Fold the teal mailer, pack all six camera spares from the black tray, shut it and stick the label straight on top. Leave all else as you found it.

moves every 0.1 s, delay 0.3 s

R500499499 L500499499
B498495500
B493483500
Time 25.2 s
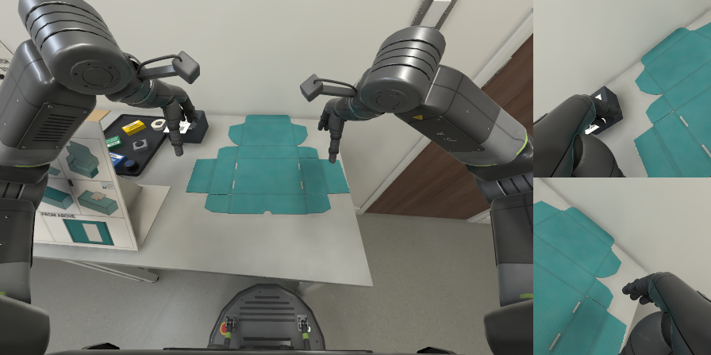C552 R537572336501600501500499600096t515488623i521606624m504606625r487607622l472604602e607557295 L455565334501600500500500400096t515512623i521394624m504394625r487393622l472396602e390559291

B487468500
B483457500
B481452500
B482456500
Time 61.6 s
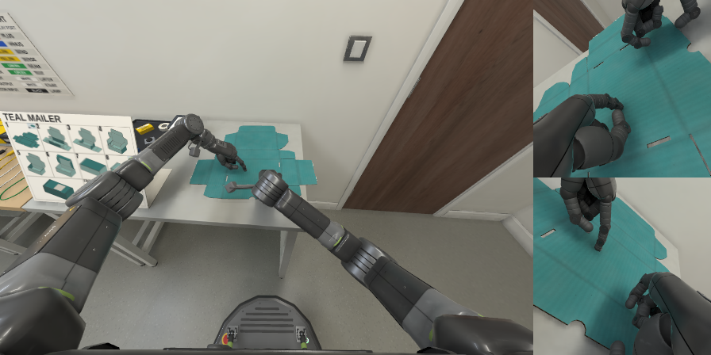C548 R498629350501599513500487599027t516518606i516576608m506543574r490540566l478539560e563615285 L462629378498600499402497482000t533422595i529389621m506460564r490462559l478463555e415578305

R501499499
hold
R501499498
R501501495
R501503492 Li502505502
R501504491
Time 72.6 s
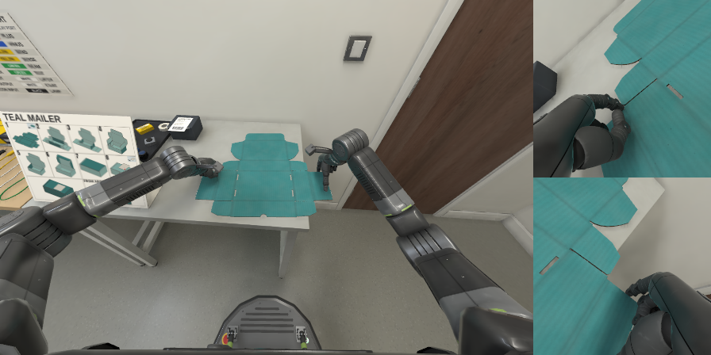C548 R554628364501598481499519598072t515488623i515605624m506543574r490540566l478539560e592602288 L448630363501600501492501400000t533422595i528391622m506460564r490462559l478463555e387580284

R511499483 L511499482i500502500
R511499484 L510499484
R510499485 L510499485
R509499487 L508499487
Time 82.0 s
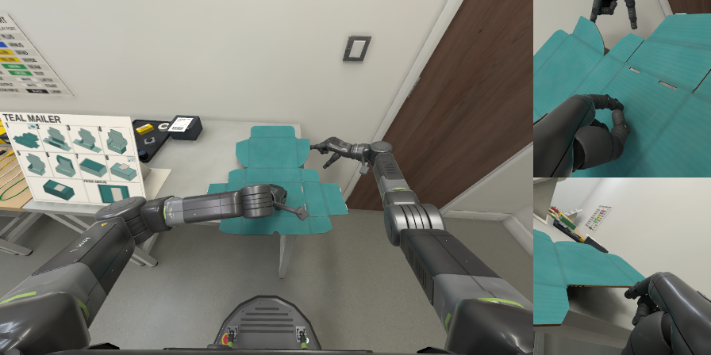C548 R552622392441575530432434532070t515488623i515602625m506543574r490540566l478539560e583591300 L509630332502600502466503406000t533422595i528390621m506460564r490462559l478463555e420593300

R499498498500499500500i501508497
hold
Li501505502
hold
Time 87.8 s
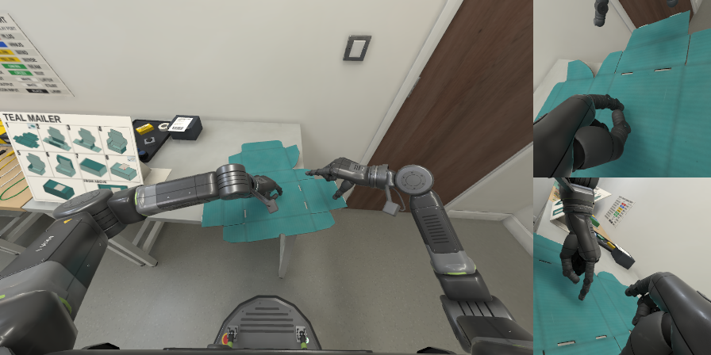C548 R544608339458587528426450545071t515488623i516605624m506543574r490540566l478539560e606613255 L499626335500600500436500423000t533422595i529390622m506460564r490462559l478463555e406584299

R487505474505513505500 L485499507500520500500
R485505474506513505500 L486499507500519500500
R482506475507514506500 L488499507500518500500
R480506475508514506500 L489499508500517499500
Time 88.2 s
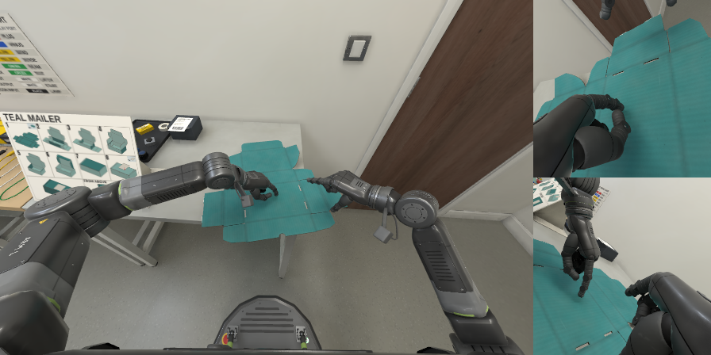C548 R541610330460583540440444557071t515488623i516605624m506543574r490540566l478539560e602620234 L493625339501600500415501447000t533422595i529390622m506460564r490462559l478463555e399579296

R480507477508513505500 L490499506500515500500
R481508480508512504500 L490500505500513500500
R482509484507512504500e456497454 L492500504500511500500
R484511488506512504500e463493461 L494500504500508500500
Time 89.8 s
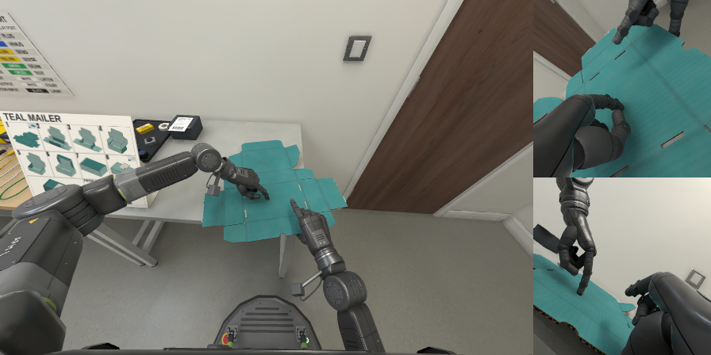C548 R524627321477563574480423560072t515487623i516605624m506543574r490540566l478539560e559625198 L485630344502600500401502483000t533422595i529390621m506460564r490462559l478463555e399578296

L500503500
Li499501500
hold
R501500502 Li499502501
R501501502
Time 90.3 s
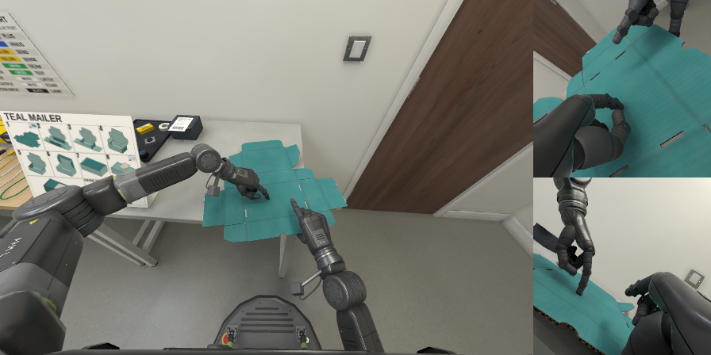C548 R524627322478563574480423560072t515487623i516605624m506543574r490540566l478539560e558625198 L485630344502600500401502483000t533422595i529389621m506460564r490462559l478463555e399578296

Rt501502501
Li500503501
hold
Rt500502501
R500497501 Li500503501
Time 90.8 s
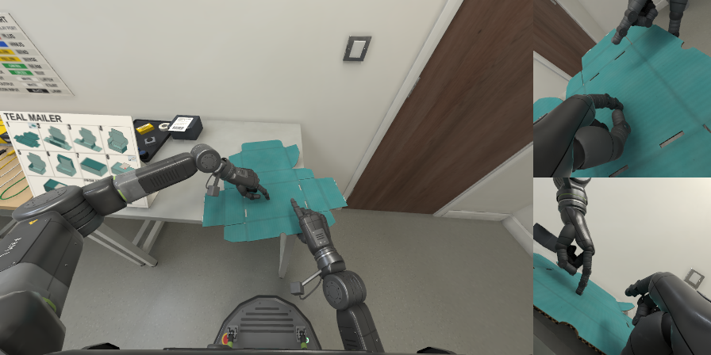C548 R524627322478563574480423560073t516487623i516605624m506543574r490540566l478539560e558625198 L485630344502600500401502483000t533422595i529389621m506460564r490462559l478463555e399578296

R500493501
R501488501
R501485501 Li500504502
R500483501499500500500
R499484503497500499500t499503501
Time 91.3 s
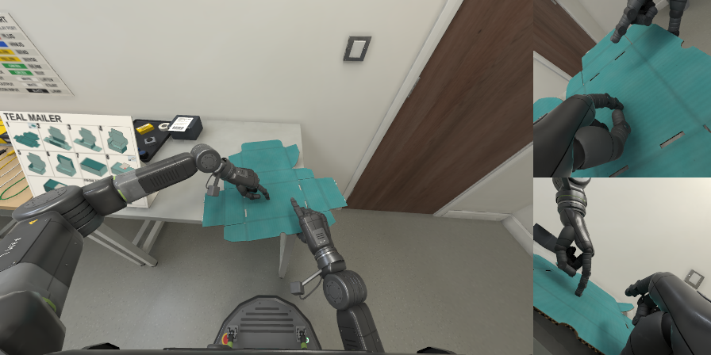C548 R524625322478563574480423560072t516487623i516605624m506543574r490540566l478539560e557625198 L485630344502600500401503483000t533422595i529389621m506460564r490462559l478463555e399578296

R499485506495500498500e485505514
R498486510492499498500e486508522
R498486512490500497500t500506502e487510530
R498486514490500497500t501508503e489511536 Li501505502
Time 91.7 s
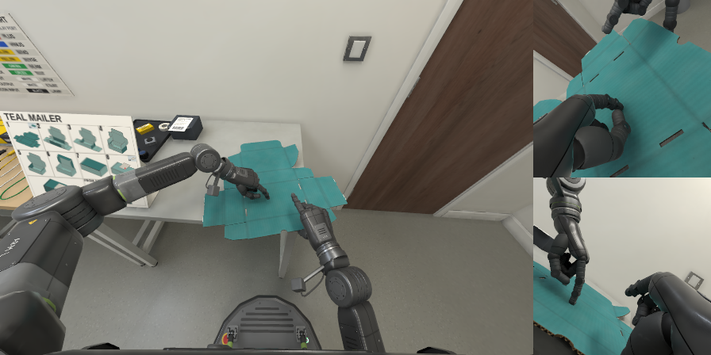C548 R524619323478566572479425563075t515485622i516605624m506543574r490540566l478539560e552626201 L485629344503600501402503483000t533422595i528389621m506460564r490462559l478463555e399578296

R497488516490500497500e494512541 Li502506502
R496489518489500497500t502511504e498511547
R496490518489500497500t503513505e501509548
R496492516491500497500t503514505e502506543 Li504508502
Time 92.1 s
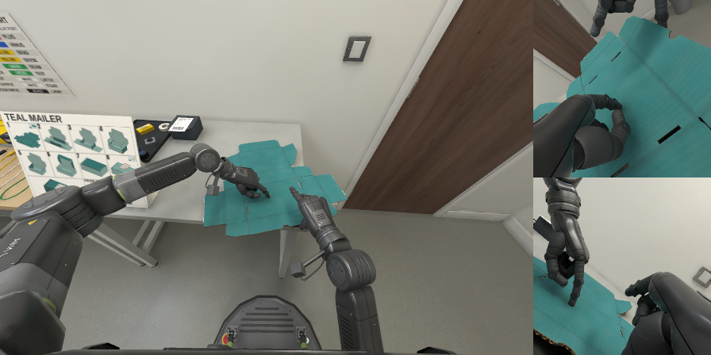C548 R523615327481576562476435572078t513482620i516605624m506543574r490540566l478539560e548630214 L485629345504600501402504482000t533422595i526387621m506460564r490462559l478463555e398578296

R497495513494500498500t504514505e502504533
Rt503512504e501502518 Li504508502
R499498503499500500500t503511503 Li505507502
Li504508502
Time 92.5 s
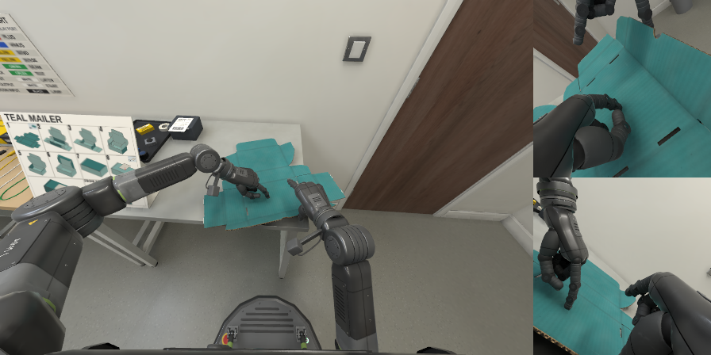C548 R522613332484584552473445579072t514487623i516605624m506543574r490540566l478539560e549633229 L485630344503600501402503482000t533422595i527390621m506460564r490462559l478463555e398578296

Rt502507502
L500504498499501503500i503508503
Rt501504501 L499505498i502508503
Rt500504501 Li502507503
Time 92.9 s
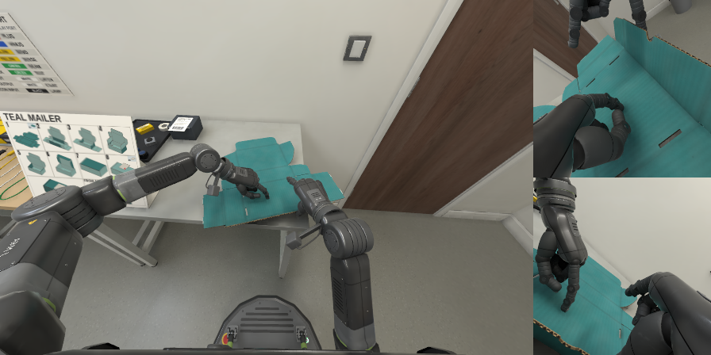C548 R521612332485584552473446580068t516492624i516605624m506543574r490540566l478539560e549633231 L485630344503600501402503482000t533422595i529391621m506460564r490462559l478463555e399578296

R500500500 L499506497i502505502
Rt500504501 L500506497i502505502
Rt500504501 L500507498i501504501
R499500502499501500500t499503501
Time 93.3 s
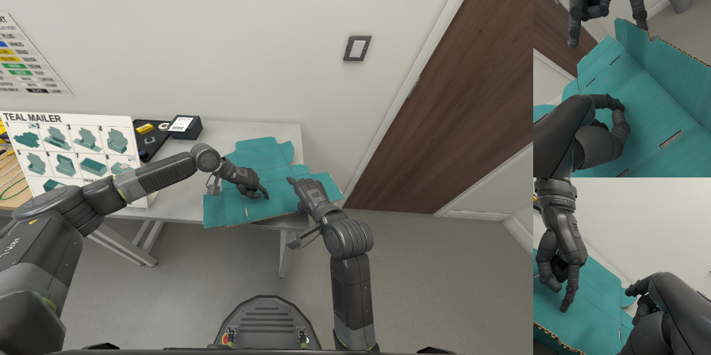C548 R521612332484584552473446580069t517490624i516605624m506543574r490540566l478539560e549633231 L485630344503600500402503482000t533422595i530392622m506460564r490462559l478463555e399578296

R497500505499502500500t499503501e496499506 L500507498
R493500508498503500500e495499510 Li501504501
R490500509497503499500e496499515 Li501503501
R488500510496502499500t502505502i500498501e496499520 L500507498
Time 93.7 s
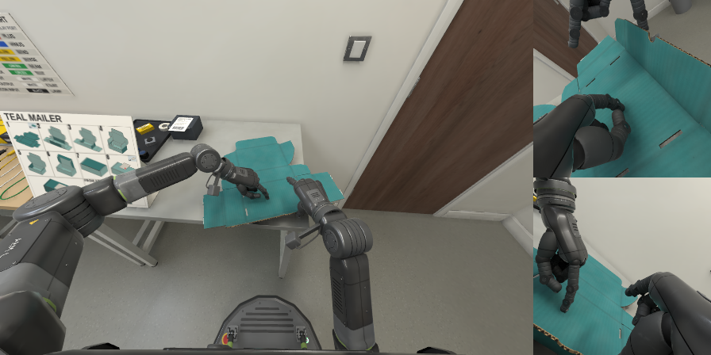C548 R521612333485584551474446580072t515487623i516605624m506543574r490540566l478539560e548633232 L485630344503600500402503482000t533422595i530392622m506460564r490462559l478463555e399579296

R488499510495500499500t502509503i499494502m500500498r500500498l501500499e497499524
R488499511493500498500t502513504i499489503m500500497r500500497l501500497e497498527
R490499512493500498500t503504502i500501500m500500499r500500499l500500499e497497529 Li500503501
R492500513493500498500t502503501i500503499m500500502r500500501l500500501e499496529
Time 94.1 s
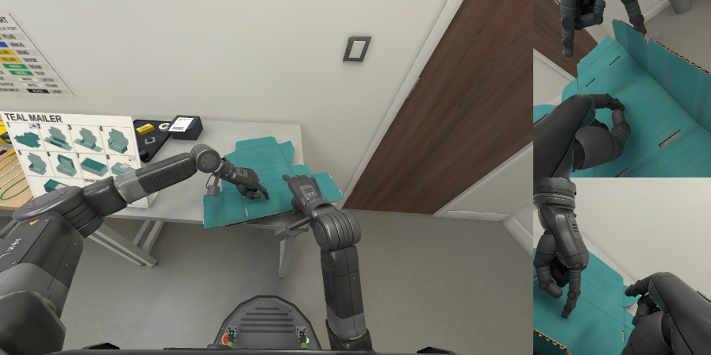C548 R517612336488587547475451584072t513486622i515603625m506543574r490540566l479539560e547633239 L485630344504600500402504482000t533422595i530391622m506460564r490462559l478463555e399579296

R494502514492500498500t503502501m500500502e501495530 Li500502501
R495502516492500498500t504506502e502494530
R497503515493500499500t504507503e504494527
R498503512494500499500t504508503e505495521
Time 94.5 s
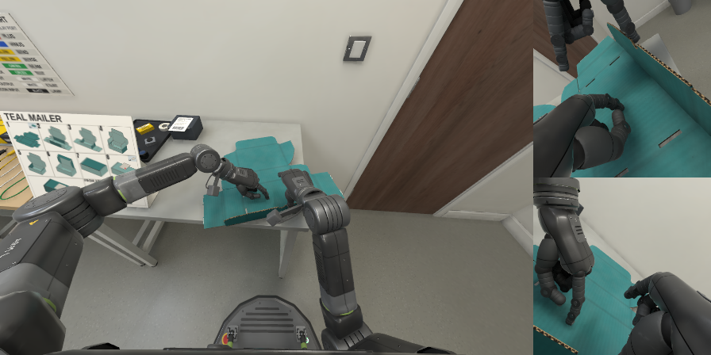C548 R514612339490591540474459587071t512486622i515602625m506543574r490540565l479539559e546632247 L485630344504600500402504483000t533422595i529391621m506460564r490462559l478463555e399579296

R500502507t504509503
R500501504t504510503
Rt503511503 Li500502501
Rt503510503
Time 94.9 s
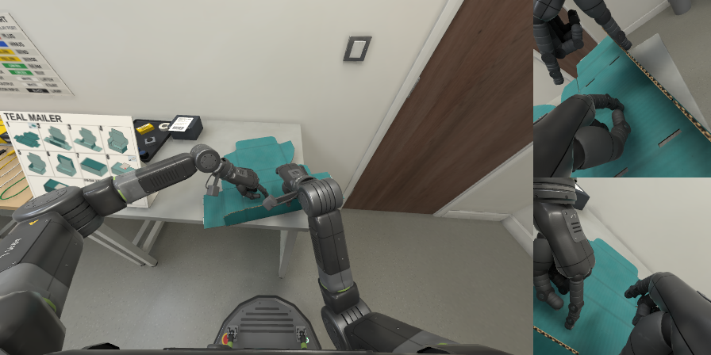C548 R513613344492595531473468591071t515487623i515602625m506543574r490540566l479539560e548629259 L485630344504600500402504483000t533422595i529390621m506460564r490462559l478463555e399579296

Rt502509502
Rt502509502 Li500502501
R500502503499500500500t502509502i500499500
R499504506497500499500t501509502e504498509
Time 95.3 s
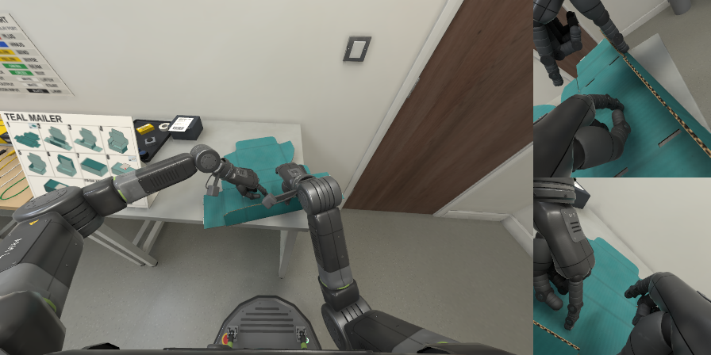C548 R513613344492595531473468591067t516491624i515602625m506543574r490540566l479539560e548629259 L485630344504600500402504483000t533422595i529390622m506460564r490462559l478463555e399579296

R498507509495500499500t500505501i500498501e506496516
R498509512493500498500t500505501e507494519
R498509513492500498500t500503500e505493519
R498508512493500498500t500504500e506492517 Li500502500
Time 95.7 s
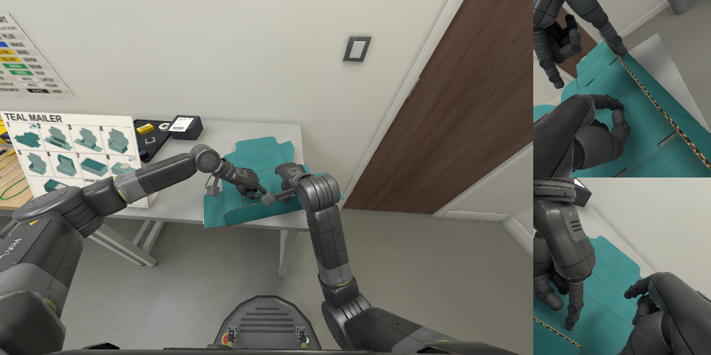C548 R512614345493596527473472592065t516493624i515601625m506543574r490540566l479539560e549628262 L485630344504600500402504483000t533422595i529390622m506460564r490462559l478463555e399579296

R499507508495500499500i500499500e506495512
Rt500506501
Rt500507502
Rt500508502 Li500503501
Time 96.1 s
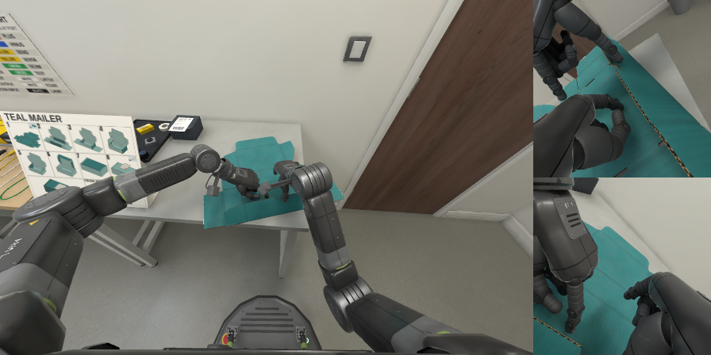C548 R511617348496598519472481594066t515491623i515600626m506543574r490540566l479539560e551626268 L485630344504600500402504483000t533422595i529390621m506460564r490462559l478463555e399579296

Rt501508502 Li500503502
Rt501508502 Li500504502
Rt501508502 Li500503502
Rt501508502
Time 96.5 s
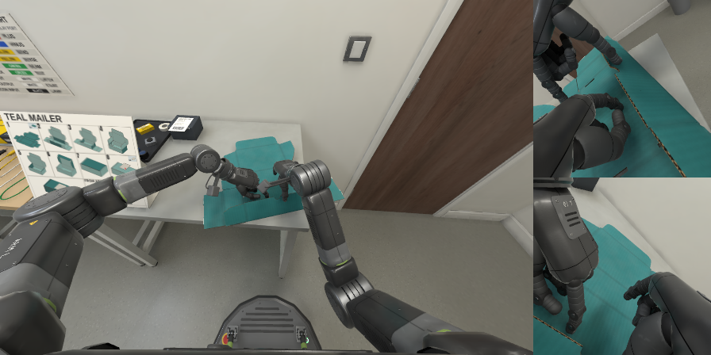C548 R511617349496598517472482594064t515492624i515599626m506543574r490540566l479539560e551625270 L485630344504600500402504483000t533422595i529390621m506460564r490462559l478463555e399579296

R502500501501500500500t501506502i500502500
R504496497504500501500e512502497
R506491492507500502500t501504501i500503499e523503495 Li500502500
R507489488509500503500t500503501e530504493 Li500501500
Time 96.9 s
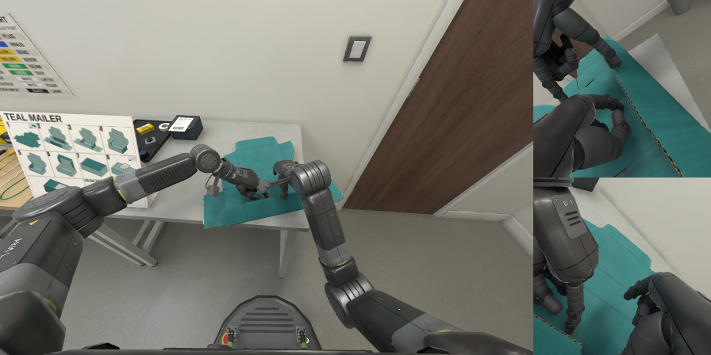C548 R511617349496598518472482594063t515494625i515600625m506543574r490540566l479539560e552625269 L485630344504600500402504483000t533422595i529390622m506460564r490462559l478463555e399579296

R508490486509500503500t499500500i500503499e531503491 Li499502501
R509493484508500502500t499498499i500503499e532502490
R509495483506500502500t499498499e533500490
R510498482504500501500t499498499e532499491 Li500503501
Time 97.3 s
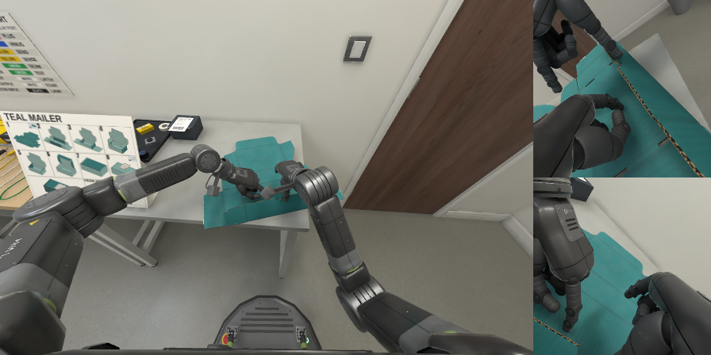C548 R513614346494596527473473592065t516493625i515602625m506543574r490540566l479539560e558626268 L485630344504600500402504483000t533422595i529390621m506460564r490462559l478463555e399579296

R511500482502500501500t498498500i500501500e525500489
R511502484
R510503486 Li500504501
Rt501500500
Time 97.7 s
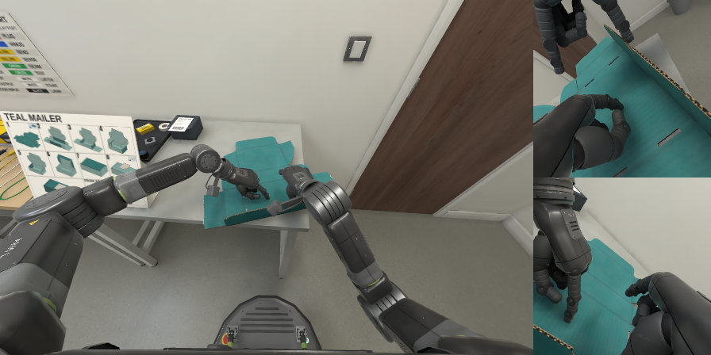C548 R516612339492594534474465590070t516489623i515605624m506543574r490540566l479539560e571626264 L485630344504600500401504483000t533422595i529389621m506460564r490462559l478463555e399579296

hold
R501500500
hold
hold
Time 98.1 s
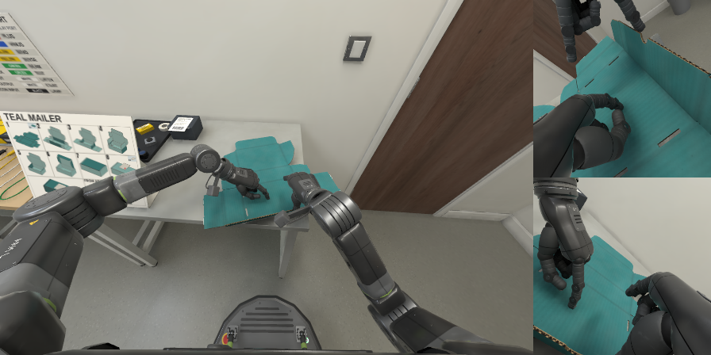C548 R519613335491593534474465590071t515488623i515606624m506543574r490540566l479539560e576627260 L485630344503600500402503483000t533422595i529389621m506460564r490462559l478463555e399579296

Rt499500500 Li500505502
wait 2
R501499499
Li499505502
hold
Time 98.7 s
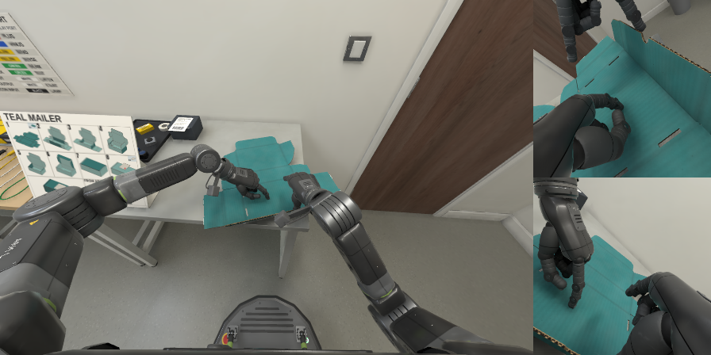C548 R519613334491594534474465590071t515488623i515606624m506543574r490540566l479539560e576627260 L485630344504600500402503483000t533422595i529389621m506460564r490462559l478463555e399579296

hold
R502491498 L500505498
R503482496 Li500506502
R504477495 L500504499
R506480496
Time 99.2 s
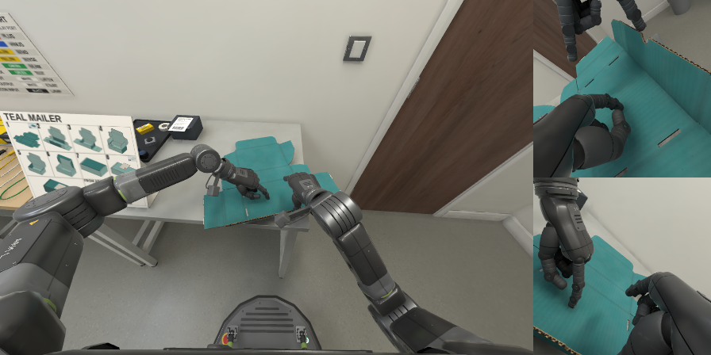C548 R519613334491594534474465590072t515488623i515606624m506543574r490540566l479539560e576627260 L485630344504600500402504483000t533422595i529390621m506460564r490462559l478463555e399579296

R509487499499500500500 L499503499
R513494504498500499500 Li500505502
R518499510495500499500
R524501516493501498500
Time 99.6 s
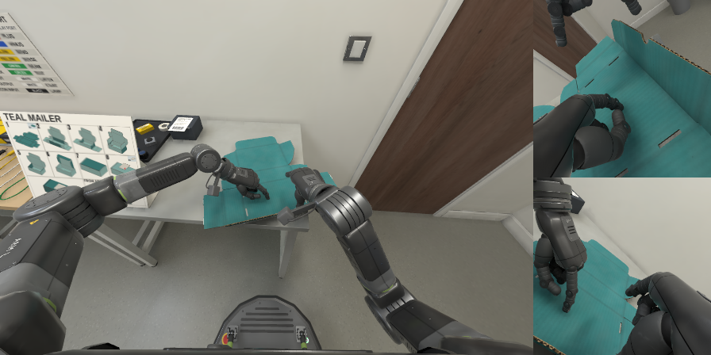C548 R521605332491594534474465590072t515488623i515606624m506543574r490540566l479539560e575625265 L485630344503600500402503483000t533422595i529390621m506460564r490462559l478463555e399579296

R530501522491501498500
R534502526490501497500
R536502529489501497500
R535503530488501497500
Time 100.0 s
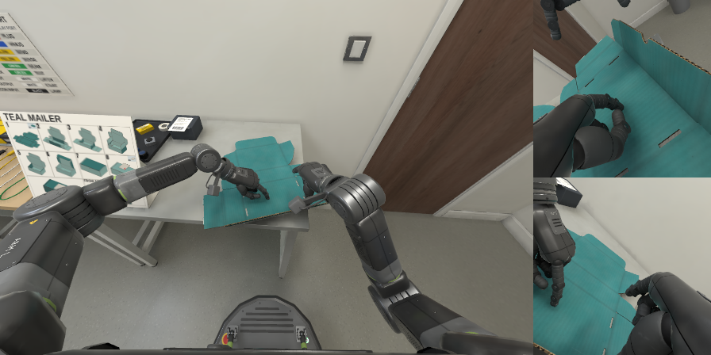C548 R529605337494596527474472592072t515488623i515606624m506543574r490540566l479539560e579622269 L485630344503600500402503483000t533422595i529390621m506460564r490462559l478463555e399578296

R534503530488501497500
R534504530488501497500
R531505527489501497500
R527506524490501497500
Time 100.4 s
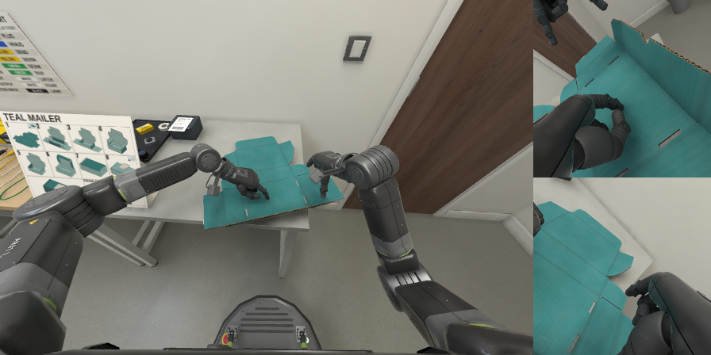C548 R542606348498599512474488596072t515488623i515606624m506543574r490540566l479539560e584615278 L485630344503600500401503483000t533422595i529390621m506460564r490462559l478463555e399578296

R520507519492501497500
R514508516493501498500 Li499505502
R509512512494501498500
R507516511495500498500
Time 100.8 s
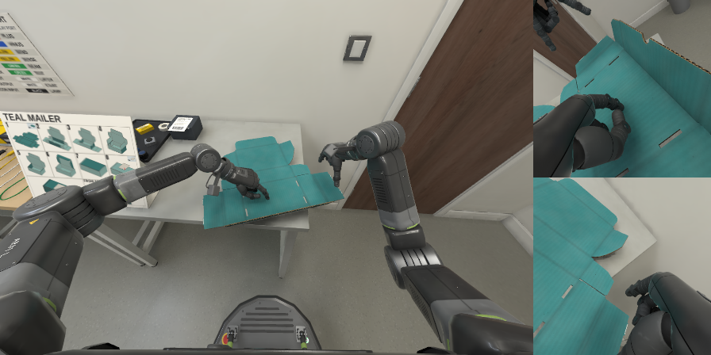C548 R554608358502600496475504597072t515488623i515606624m506543574r490540566l479539560e586608285 L485630344503600500401503483000t533422595i529390621m506460564r490462559l478463555e399578296

R506522510496500498500
R505525509496500499500
R504527507496500499500
R504525506497500499500
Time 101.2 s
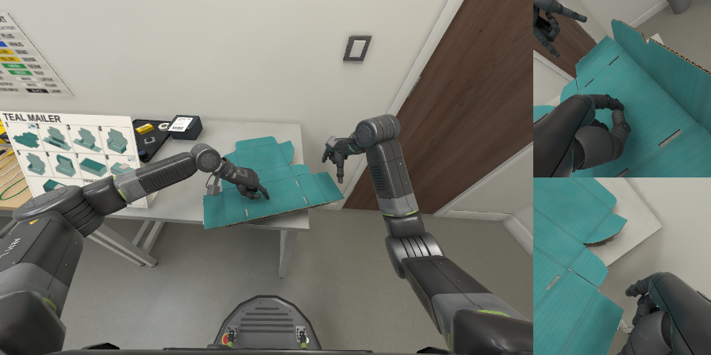C548 R558614363504599488475513596072t515488623i515606624m506543574r490540566l479539560e586606288 L485630344503600500401503483000t533422595i529390622m506460564r490462559l478463555e399578296

R503522505498500499500
R502517503
R500509501499500500500
R500503500 Li499505501
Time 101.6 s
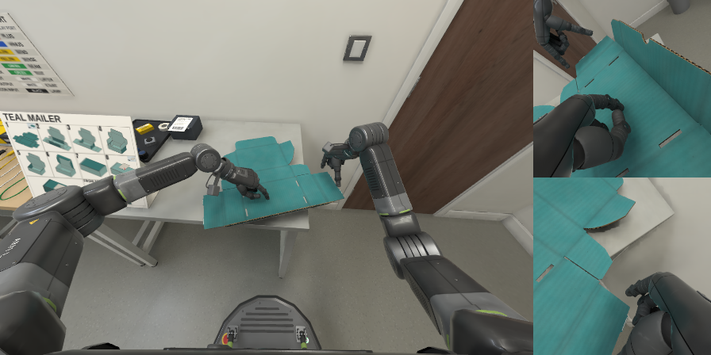C548 R560623365506598483476518595072t515488623i515606624m506543574r490540566l479539560e585607287 L485630344503600500401503483000t533422595i529390622m506460564r490462559l478463555e399578296

hold
hold
hold
hold
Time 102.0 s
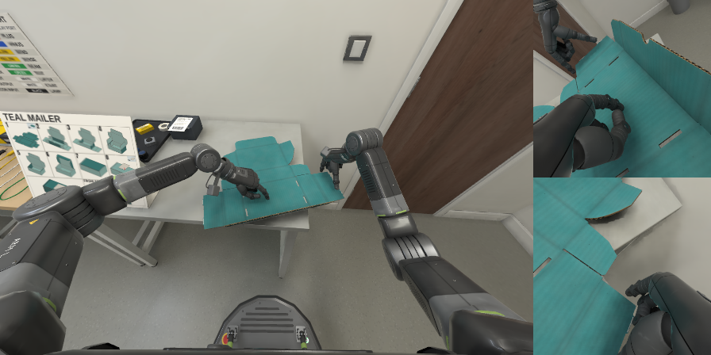C548 R560628366506598481476520595072t515488623i515606624m506543574r490540566l479539560e585607287 L485630344503600500401503483000t533422595i529390622m506460564r490462559l478463555e399578296

hold
R500498499
Li499506502
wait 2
R500499495 Li499506503
R501499491 L499503498
R503499487500502500500
R504499485500504500500 L499503498i499505502
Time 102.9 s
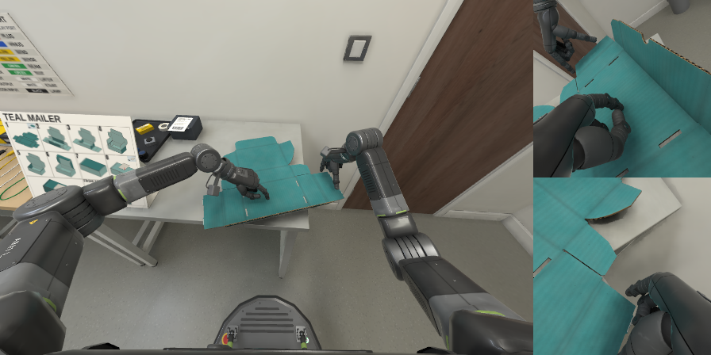C548 R560628366506598481476520595072t515488623i515606624m506543574r490540566l479539560e585607287 L485630344503600500401503483000t533422595i529390621m506460564r490462559l478463555e399578296

R505500483500507500500 Li499504501
R505500481500509500500 Li499504501
R505499480500510500500i500498501
R504499480500510500500
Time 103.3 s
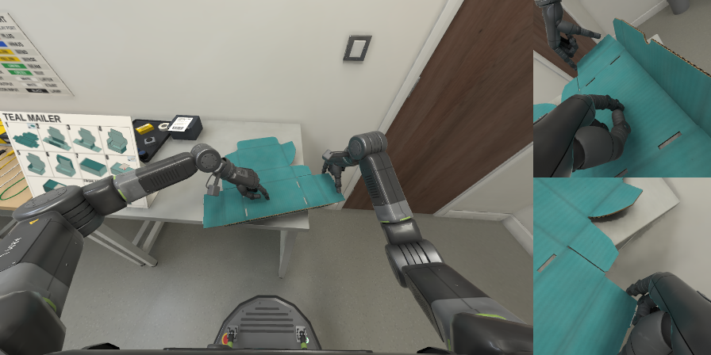C548 R561628361505598481479520596072t515488623i515607623m506543574r490540566l479539560e586609284 L485630343503600500401503483000t533422595i529391622m506460564r490462559l478463555e399578296

R503500480499509500500i500497501
R503499481499509500500i501497501
R502499481500508500500
R502499481500508500500
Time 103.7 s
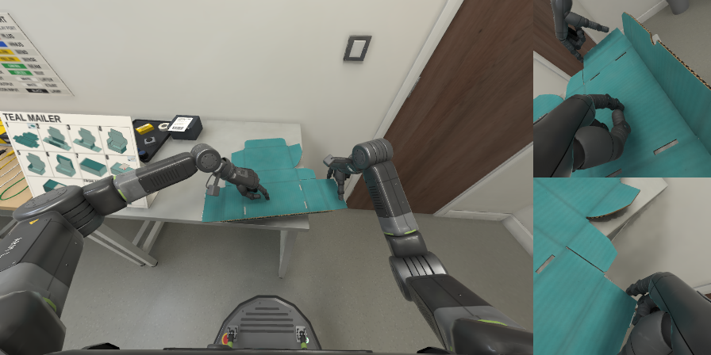C548 R563628354502598481492519598072t515488623i515607623m506543574r490540566l479539560e588613278 L485630343503600500401502483000t533422595i529390621m506460564r490462559l478463555e399578296

R501499481499508500500
R501499482499509500500i500497501 Li498504501
R500500480500509500500
R499499479500509500500
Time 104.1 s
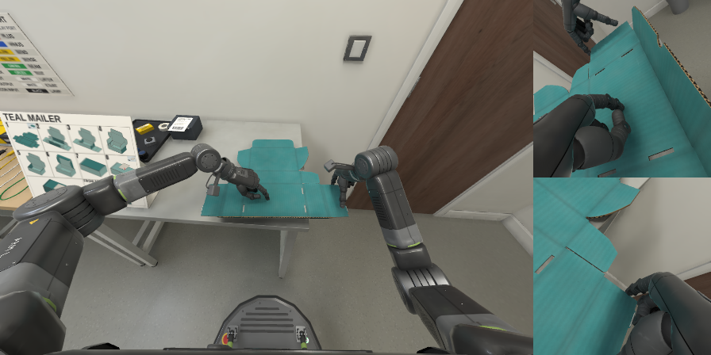C548 R564628347500598481504519598072t515488623i516606624m506543574r490540566l479539560e589616273 L485630343502600500401502483000t533422595i529391622m506460564r490462559l478463555e399578296

R498499478500509500500i499498501
R498499479499509500500
R498500481499508500500
R498500485499507500500 Li498504502
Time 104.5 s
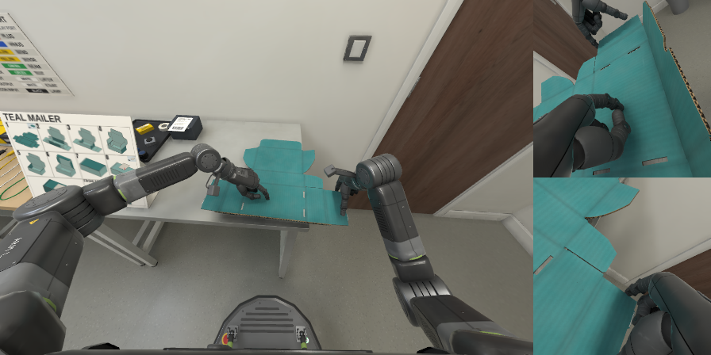C548 R563628338497598481517519597071t515488623i516605624m506543574r490540566l479539560e589620266 L485630343503600500401502483000t533422595i529391621m506460564r490462559l478463555e399578296

R499500492
Li498503502
R500499499500500500500 L499503500
hold
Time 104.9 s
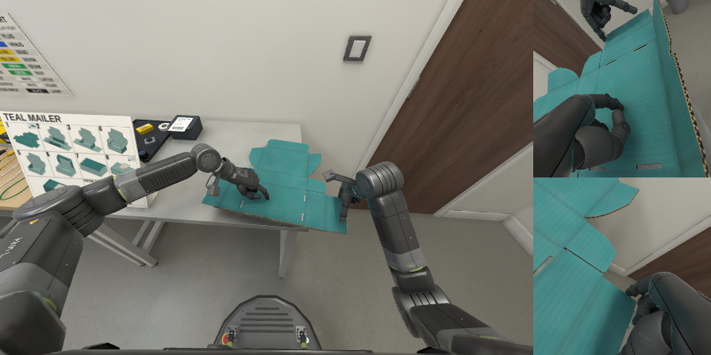C548 R563628333495598481526520594071t515488623i515605624m506543574r490540566l479539560e588621263 L485630344502600500401502483000t533422595i529391621m506460564r490462559l478463555e399578296

Ri500498500 Li499502501
R502497501500499500500 L499499500i498503501
R504492504500497499500 L499492500
R508487507501495499500 L499483500
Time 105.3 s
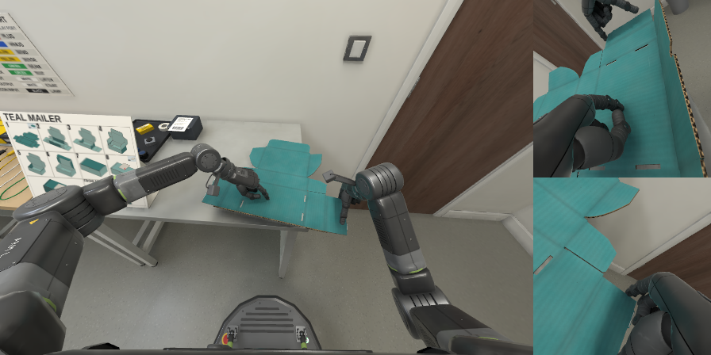C548 R563628332495598481526520594071t515488623i515605624m506543574r490540566l479539560e588622263 L485630344502600500401502484000t533422595i528391622m506460564r490462559l478463555e399578296

R510485509502493499500i500501500 L500476500i500500499
R511486509502492500500i500502500 L500474499i502497499
R511489510503492500500 L500475499i502497499
R510493510503492500500 L500481498
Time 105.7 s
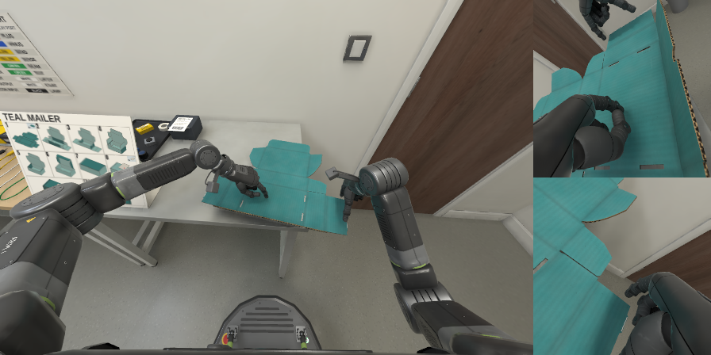C548 R565625334497598481522519596070t515488623i515603624m506543574r490540566l479539560e589620264 L485626343501600500401501483000t533422595i527393623m506460564r490462559l478463555e399577296

R509497511504491500500 L501486499
R509499510505491501500 L502491497500498500500
R509500511506490501500 L504492496500495500500
R509499511507490501500 L506493494500493500500
